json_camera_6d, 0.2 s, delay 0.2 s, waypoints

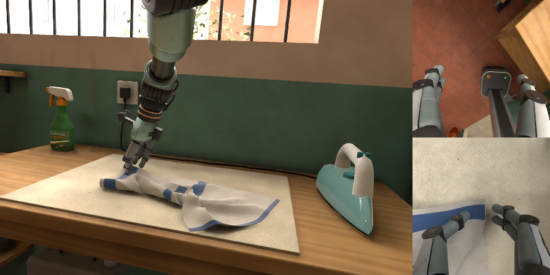R -200 76 787, -34 86 37, 26 -29 92, 39, tips 0 -29 146, 12 27 147, -12 27 147. L -756 -80 433, -7 98 17, 85 -3 53, 126, tips 0 75 145, 12 -74 147, -12 -74 147. Camera 249, 7 -98 -17
{"right": {"position": [-0.200, 0.076, 0.787], "rotation": [-0.902, -0.412, 0.125, 0.262, -0.294, 0.919], "gripper": 0.039, "thumb": [0.000, -0.029, 0.146], "index": [0.012, 0.027, 0.147], "middle": [-0.012, 0.027, 0.147]}, "left": {"position": [-0.756, -0.080, 0.433], "rotation": [-0.524, -0.178, 0.833, 0.849, -0.029, 0.528], "gripper": 0.126, "thumb": [0.000, 0.075, 0.145], "index": [0.012, -0.074, 0.147], "middle": [-0.012, -0.074, 0.147]}}

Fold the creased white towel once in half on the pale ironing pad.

{"right": {"position": [-0.189, 0.063, 0.811], "rotation": [-0.907, -0.407, 0.110, 0.279, -0.384, 0.880], "gripper": 0.041, "thumb": [0.000, -0.030, 0.146], "index": [0.012, 0.029, 0.147], "middle": [-0.012, 0.029, 0.147]}, "left": {"position": [-0.756, -0.080, 0.433], "rotation": [-0.524, -0.179, 0.833, 0.849, -0.030, 0.527], "gripper": 0.126, "thumb": [0.000, 0.075, 0.145], "index": [0.012, -0.074, 0.147], "middle": [-0.012, -0.074, 0.147]}}
